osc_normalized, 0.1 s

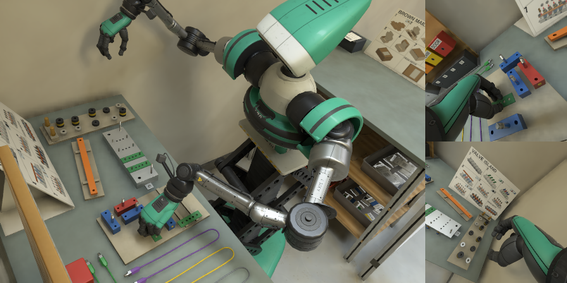R 447 -428 1123, 1 1 -100, 99 10 1, 30, tips 15 24 124, 24 69 125, 6 69 125, -10 40 66, -21 39 59. L 533 118 878, 0 0 -100, -98 -21 0, 8, tips 15 -35 125, 24 -55 125, 6 -59 126, -10 -40 61, -21 -40 55. Base. Camera 800 638 1801, -46 -57 -68, -85 50 16

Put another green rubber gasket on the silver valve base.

[0.000, 0.000, 0.000, 0.000, 0.000, 0.000, 0.37, 0.000, 0.000, 0.000, 0.000, 0.000, 0.000, 0.000, 0.000, 0.000, 0.000, 0.000, 0.000, 0.000, 0.000, 0.000, -0.002, 0.006, 0.019, 0.000, 0.000, 0.000, 1.00, 0.000, 0.000, 0.000, 0.000, 0.000, 0.000, 0.000, 0.000, 0.000, 0.000, -0.006, 0.000, -0.003, -0.005, -0.010, 0.000, 0.000, 0.000]
